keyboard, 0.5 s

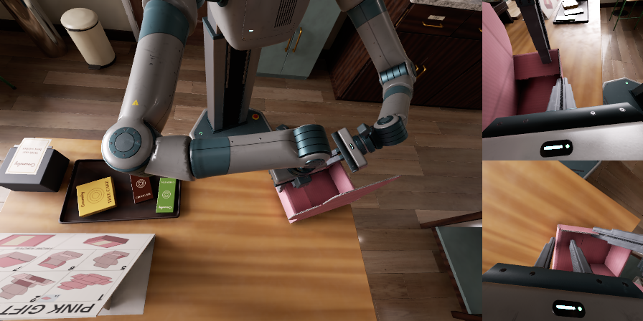R 206 610 220, 13 99 4, 94 -14 31, 38. L 284 631 283, -75 62 -24, -31 -1 95, 3. Base. Camera 1482, 10 90 44, 99 -11 0

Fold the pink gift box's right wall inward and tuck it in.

R> f12 w1 k1 j2 L> x1
